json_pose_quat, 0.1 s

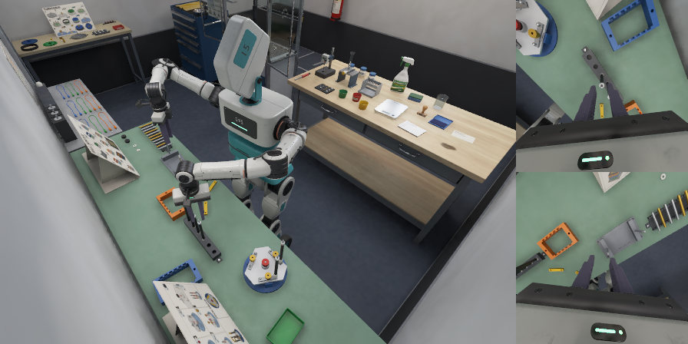R 355 -295 1111, 0 0 -100, -77 -64 0, 37. L 544 133 1040, 0 0 -100, 82 -57 0, 28. Base. Camera 863 730 1935, -53 -46 -71, -65 76 0
{"right": {"position": [0.355, -0.295, 1.111], "rotation": [0.002, -0.905, 0.426, 0.000], "gripper": 0.037}, "left": {"position": [0.544, 0.133, 1.040], "rotation": [0.001, 0.886, 0.463, 0.002], "gripper": 0.028}, "base": [0.000, 0.000, 0.000]}

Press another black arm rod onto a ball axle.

{"left": {"position": [0.544, 0.133, 1.018], "rotation": [0.001, 0.886, 0.464, 0.001]}}
